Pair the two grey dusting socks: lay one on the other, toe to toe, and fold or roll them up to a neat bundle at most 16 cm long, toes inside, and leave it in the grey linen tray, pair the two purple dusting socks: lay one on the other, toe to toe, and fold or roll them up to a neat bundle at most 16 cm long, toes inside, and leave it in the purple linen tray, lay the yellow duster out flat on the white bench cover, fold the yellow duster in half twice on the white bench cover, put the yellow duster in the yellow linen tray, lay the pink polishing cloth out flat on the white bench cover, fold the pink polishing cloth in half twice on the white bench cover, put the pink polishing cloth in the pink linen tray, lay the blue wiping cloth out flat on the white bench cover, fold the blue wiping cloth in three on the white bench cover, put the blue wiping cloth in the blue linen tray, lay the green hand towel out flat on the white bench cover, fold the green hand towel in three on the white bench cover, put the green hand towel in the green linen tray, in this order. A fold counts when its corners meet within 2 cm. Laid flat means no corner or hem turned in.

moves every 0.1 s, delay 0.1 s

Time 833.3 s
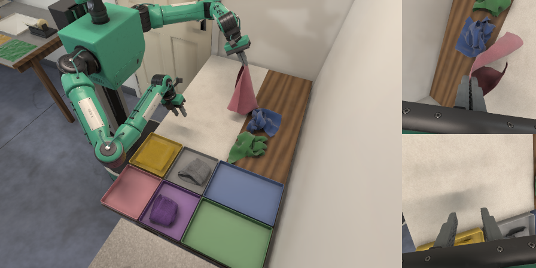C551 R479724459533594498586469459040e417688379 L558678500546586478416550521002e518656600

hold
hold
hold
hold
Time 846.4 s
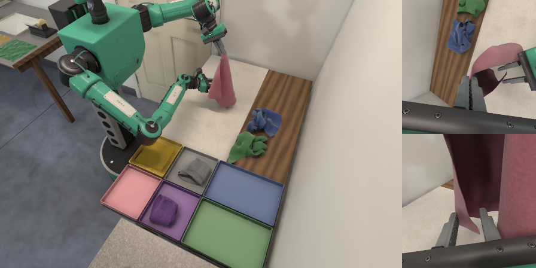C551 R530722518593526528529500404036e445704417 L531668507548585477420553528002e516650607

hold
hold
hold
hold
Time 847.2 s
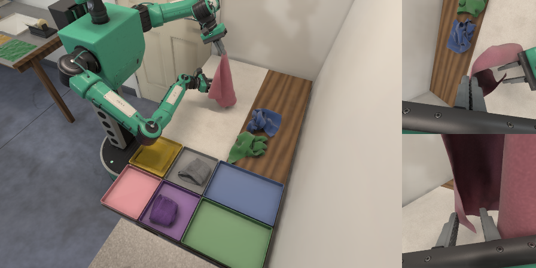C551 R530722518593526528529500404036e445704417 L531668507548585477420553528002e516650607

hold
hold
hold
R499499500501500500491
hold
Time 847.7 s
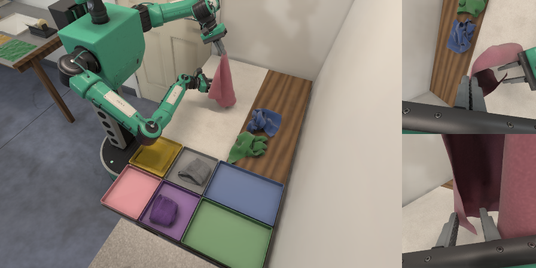C551 R530722518593526528529500404036e445704417 L531668507548585477420553528002e516650607

R498499500500500500500
hold
R498499500500500500491
R498499501
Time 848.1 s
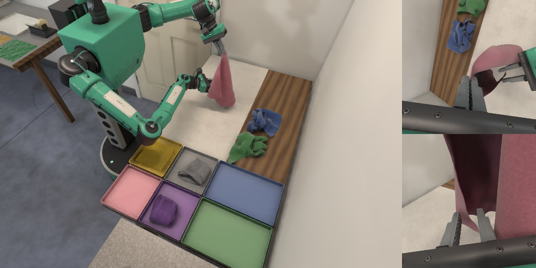C551 R530722518592526528529500404018e445704417 L531668507548585477420553528002e516650607

R498499503500500500491
R498499504500500500492
R498499504500500500497e503498503
R497499504e503498503
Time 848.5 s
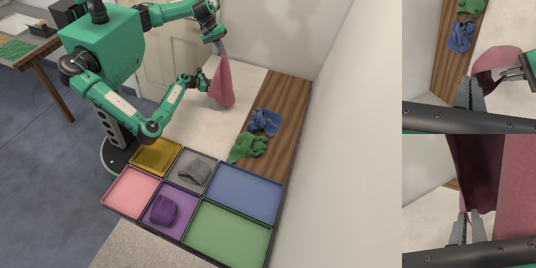C551 R530722520592526528529500404002e445704418 L531668507548585477420553528002e516650607

R497499504500500500505
hold
hold
R499499500500500499495
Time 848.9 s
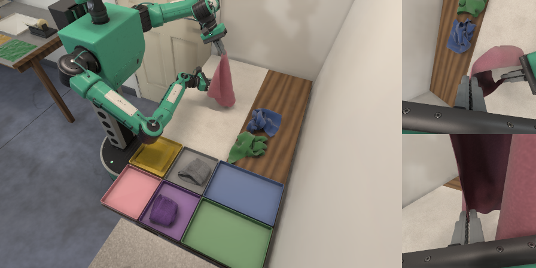C551 R529722521592526528529500404004e446704419 L531668507548585477420553528002e516650607

hold
R499499500500500500500
hold
hold
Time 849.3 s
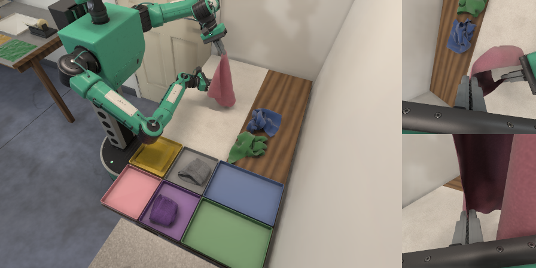C551 R530722521592526528529500404002e446704419 L531668507548585477420553528002e516650607

hold
hold
hold
hold
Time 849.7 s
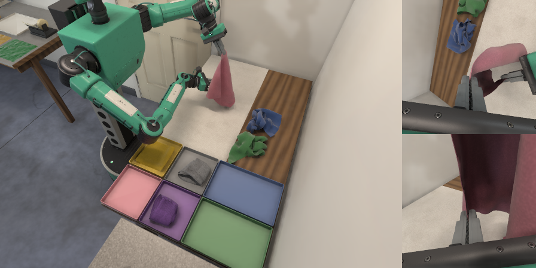C551 R530722521592526528529500404002e446704419 L531668507548585477420553528002e516650607

hold
hold
hold
hold
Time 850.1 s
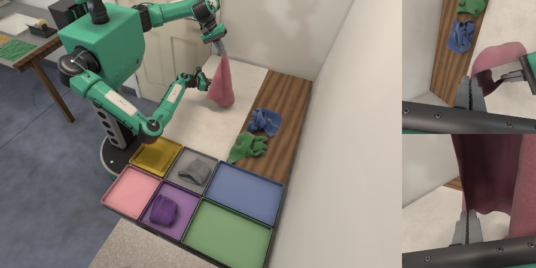C551 R530722521592526528529500404002e446704419 L531668507548585477420553528002e516650607

hold
hold
hold
hold
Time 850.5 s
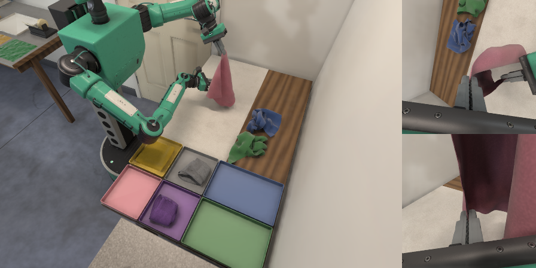C551 R530722521592526528529500404002e446704419 L531668507548585477420553528002e516650607

hold
hold
hold
hold
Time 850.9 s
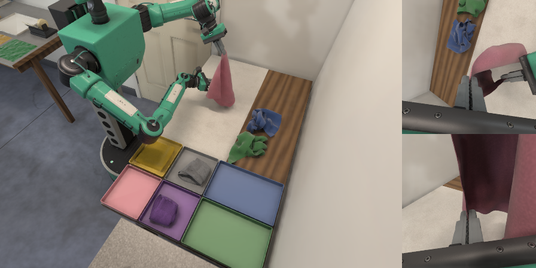C551 R530722521592526528529500404002e446704419 L531668507548585477420553528002e516650607

hold
hold
hold
R494498499 L498500499499496501500
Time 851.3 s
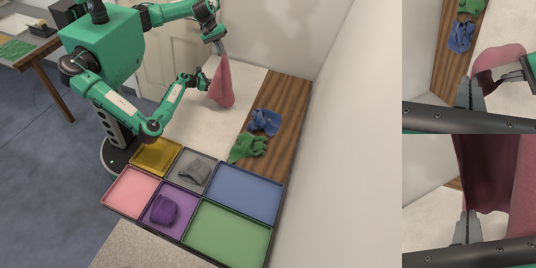C551 R530722521592526528529500404002e446704419 L531668507548585477420553528002e516650607

R490498498500499501500 L497501499497493503500
R488498498499498502500 L497502499496491504500
R488498498499498502500 L497502500496490504500
R488498498499498502500 L497502500496490504500
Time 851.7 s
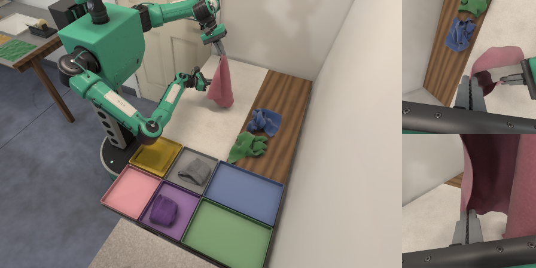C551 R526721521591528529531500405002e445703417 L530669507546586479415550515002e517651606

R488498497 L496502499496490504500
R488497497500498502500 L496502499496489504500
R487497497499498502500e499492492 L496502499496489504500
R487497497499498502500e500491492 L496502500495489504500
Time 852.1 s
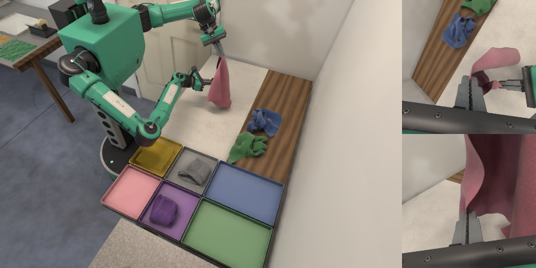C551 R522721520590531531533500406002e444703414 L530670507544587481411545501002e517652605

R486497497499498502500 L496503500495489505500
R485497497499498502500 L496503501495488505500
R485496496499498502500 L496503500495488505500
R484496496500498503500 L495503500495488505500
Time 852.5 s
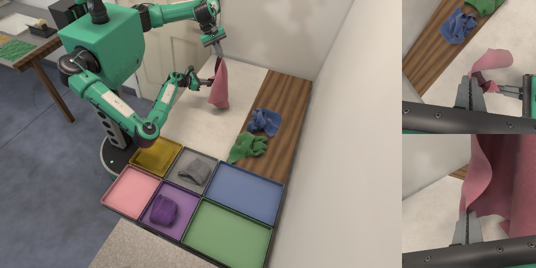C551 R516720518588534533535499407002e443700411 L529672507542589481409539483002e517653604

R484495496500497503500 L494503500495487505500
R483495495499497503500 L494503501495486505500
R482495494497497504500 L494504501495486506500
R481494494497497505500e501481488 L493504501495485507500
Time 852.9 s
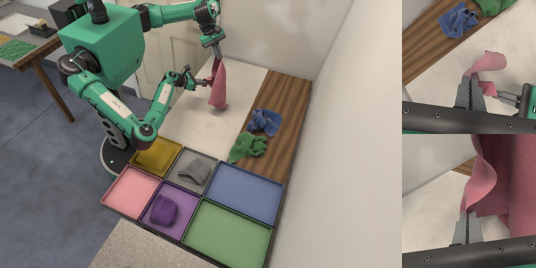C551 R510719516585538536539500408002e442698407 L527674508538591482412530463002e517655604

R481494493497496506500 L493504501495485507500
R482493491497496507500 L492503501495484507500e501502499
R482492491496496507500e498486492 L492503501495484507500e500501500
R481491491496496507500e499477487 L491504502495484508500
